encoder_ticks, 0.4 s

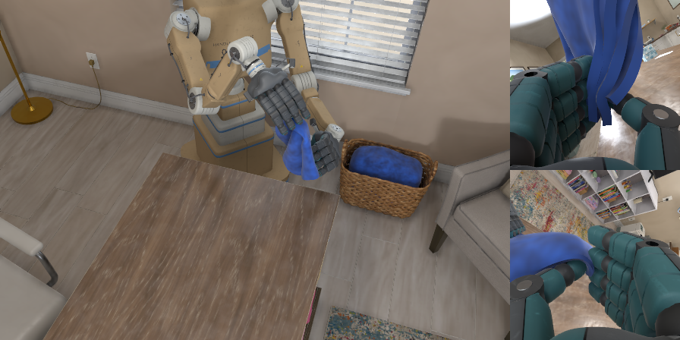R joints 71 21 91 25 -95 35, 775 -134 1153, 82 24 -53, 58 -28 77, 0, tips 0 -24 177, 43 2 183, 14 2 183, -14 2 183, -43 2 183. L joints 43 2 57 121 -42 -54, 776 -38 923, 59 -73 34, -51 -66 -55, 6, tips 0 24 180, 43 -9 184, 14 -9 184, -14 -9 184, -43 -8 184. Torso joints 367. Camera 1728 -751 2145, -61 31 -73, 45 89 0
2857,2284,3088,2331,964,2448,0,0,-24,177,43,2,183,14,2,183,-14,2,183,-43,2,183,2539,2068,2697,3425,1567,1435,6,0,24,180,43,-9,184,14,-9,184,-14,-9,184,-43,-8,184,367

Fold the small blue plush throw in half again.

2858,2284,3087,2331,964,2449,0,0,-8,171,43,-7,179,14,-7,179,-14,-7,179,-43,-7,179,2537,2068,2694,3428,1564,1430,0,0,15,178,43,-4,182,14,-4,182,-14,-4,182,-43,-4,182,367
